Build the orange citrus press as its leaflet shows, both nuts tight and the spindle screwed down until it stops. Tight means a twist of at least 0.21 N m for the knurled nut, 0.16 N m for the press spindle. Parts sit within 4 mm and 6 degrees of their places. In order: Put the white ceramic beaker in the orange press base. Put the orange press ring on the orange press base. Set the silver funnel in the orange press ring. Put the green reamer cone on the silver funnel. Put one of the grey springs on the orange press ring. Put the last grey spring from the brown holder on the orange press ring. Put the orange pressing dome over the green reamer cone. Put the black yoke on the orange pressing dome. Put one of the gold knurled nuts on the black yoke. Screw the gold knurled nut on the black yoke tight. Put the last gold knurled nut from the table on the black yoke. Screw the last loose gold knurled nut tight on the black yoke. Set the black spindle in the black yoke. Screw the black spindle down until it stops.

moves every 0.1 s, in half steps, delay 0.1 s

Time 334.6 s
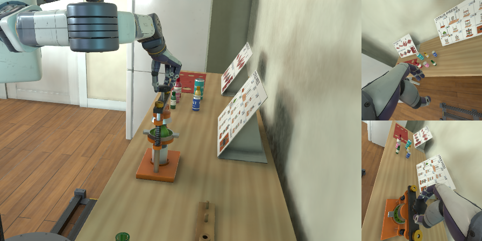C522 R490585524499600499568502574041t515519624i525573625m506575625r490542557l478542551e458527425 L426565649500600500410500457052t515487624i524420625m507420625r490460566l479461560e327536665

R504498498501614498500
R504498498501612498500
R503498500501612498500
R503498500500612500500
R501498498500614500500
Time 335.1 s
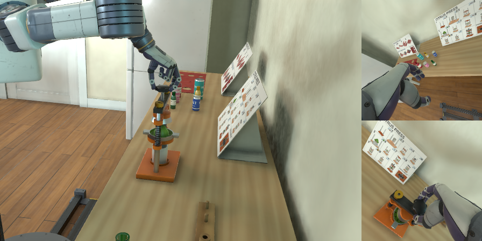C522 R490585524499600502600501493041t515517624i525572626m506574625r490542556l478542551e470522442 L426565649500600501410500457052t515487624i524420625m507420625r490460566l479461560e327536665

R501498498499612502500
R498498499499610502500
R498498499499608502500t503519496i497491498m500495498
R498498499499598502500
R497496498500580500500t503517497i498492498m501495499
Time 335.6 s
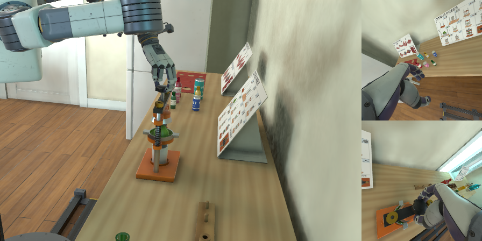C522 R490585525502600502557501418041t514517624i525572626m506574625r490542556l478542551e478524464 L427565649500600501410500457052t515487624i524420625m507420625r490460566l479461560e327536665

R497496498500548500500t502519497i498491498m501494499
R497496498500520500500t502517497m501495499
Rt502518496m500494498
Ri498490498
Rt501518497e497486500
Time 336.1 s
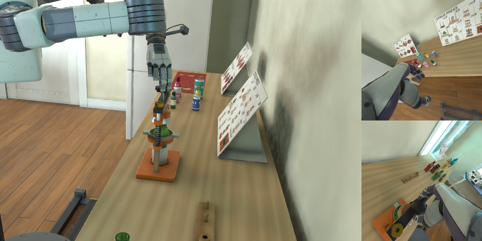C522 R490585524502600501523501403041t515518624i525573626m506574625r490542556l478542551e479524469 L427565649500600501410500457052t515487624i524420625m507420625r490460566l479461560e327536665

Rt500509499i499496499m500497499
R497496500500496500500t500499500i500501500m500501500e496478502
R497498500500486500500t500498500i500503500m500503500e494474501
R497498500500472500500t500496500i500504500m500505500e491464498
R498500499499448502500t500490500i499513500m501512500r500499502l500499501
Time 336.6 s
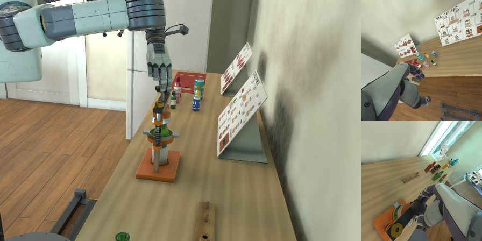C522 R490585524502600501526501403044t516516625i525574626m505575625r490542556l478542551e478521469 L427565649500600501410500457052t515487624i524420625m507420625r490460566l479461560e327536665

R500500500499420502500t500487500i499515500m501516500r500499504l501497503e487476465
R501502498497396500500t500492500i499511500m501509500r501497505l501498505
R501502498498382499500i499503500r500499506l501499503
R500502497498376499500r500500504l500500502e468504399
R500500497500372500500t500501500m500499500r500501503l500500502
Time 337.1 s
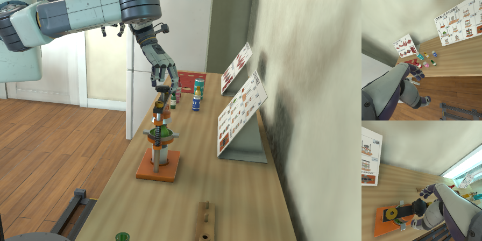C522 R490585524501600501579500439070t515504625i524589626m506590625r490540561l479539555e475516460 L427565649500600500410500457052t515487624i524420625m507420625r490460566l479461560e327536665

R501498498500370500500r500500502e445524373
R501498498500372500500r500500502
R501500498500378500500r500500502l501500502
R501500498500388500500
R503500500502398501500e455528437
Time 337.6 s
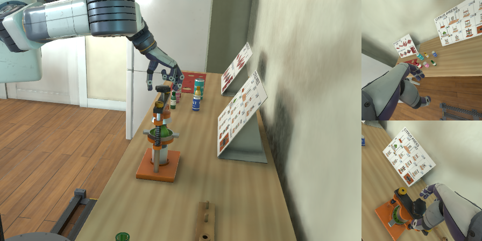C522 R490586524500600499593500536069t515505625i524588626m506589625r490540565l478539558e464522433 L426565649500600500410500457052t515487624i524420625m507420625r490460566l479461560e327536665

R503500500502406501500l500500501
R503500500502410501500
R503498500503414500500
R504498501504414501500
R503500500503412500500e517532514
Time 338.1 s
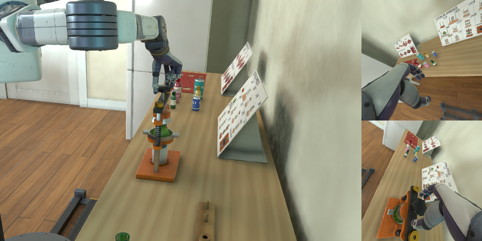C522 R490586524500600499541501591069t515505625i524588626m506589625r490541566l479539559e458527424 L426565649500600500410500457052t515487624i524420625m507420625r490460566l479461560e327536665

R502500501502412501500e529542525
R500502500500416500500
R500500500502426501500
R499500502500452500500
hold
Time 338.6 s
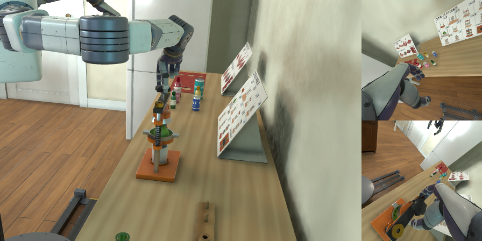C522 R491586524500600500475500597069t515505625i524588626m506589625r490541566l479539559e463533429 L427565649500600501410500457052t515487624i524420625m507420625r490460566l479461560e327536665

hold
hold
hold
hold
hold
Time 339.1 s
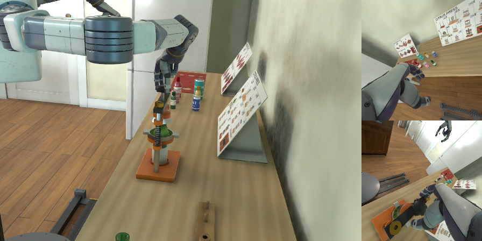C522 R490586524500600500466500594069t515505625i524588626m506589625r490541566l479539559e464534431 L427565649500600501410500457052t515487624i524420625m507420625r490460566l479461560e327536665

Rt500504500i500497500m500495500
R500502500500502500500
R500504500500504500500t500504500m500495500
R502504501500506500500t499504500i500497500m500495500
R502502501500510500500t499504500i500497500m500495500
R502502501500516500500t500504500i500497500m500495500
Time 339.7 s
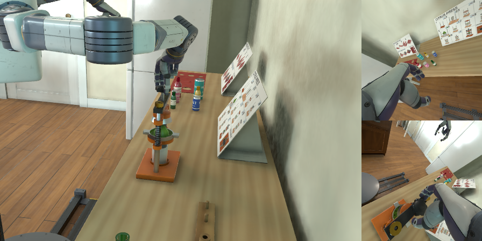C522 R490586524500600500468500595060t515509625i524585626m506583625r490541566l479539559e464534430 L426565649500600501410500457052t515487624i524420625m507420625r490460566l479461560e327536665

R501500498501528498500t500504500i500496500m500495500
R500500500500544500500t500504500i500496500m500495500
R500498500500566500500t500504500i500496500m500495500
R500498500500582500500t500504500i500495500m500495500
R499498502501584498500t500499500i500495500m500495500
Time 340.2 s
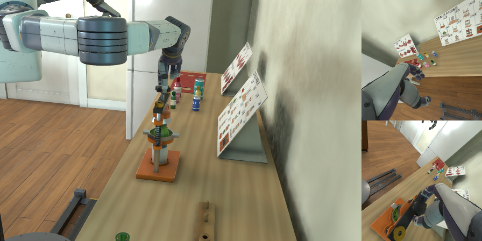C522 R491586524500600500496500600048t515515625i523579626m506575625r490541566l479539559e461534426 L427565649500600501410500457052t515487624i524420625m507420625r490460566l479461560e327536665

R497498500501574498500i500494500m500499500
R498500499500564500500i500493500
R502502497500560500500i500493499
R502502497500558500500t501509499i500495499m500494498r500500499
R501500498500558500500t501518497i499493498m499489497r500500497l500500498
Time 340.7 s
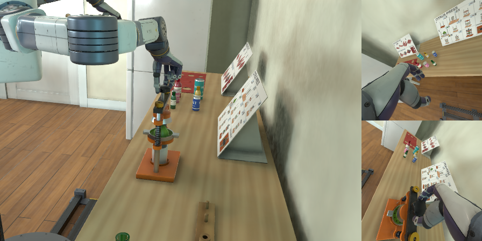C522 R491586524500600500552500585045t515514625i524572626m507576626r490541566l479539559e458533423 L426565649500600500410500457052t515487624i524420625m507420625r490460566l479461560e327536665

R498500499500558500500t502524495i499491497m499486496l501500497e517486521
R500500500500558500500t502520496i499490497r500500497
R500500500500558500500t502517497i499491498r500500497l501501497
R500500500499558502500t504519496i498490498m500486496r500500497
R500500500499558502500t505521496i498490498r500500497l500500498
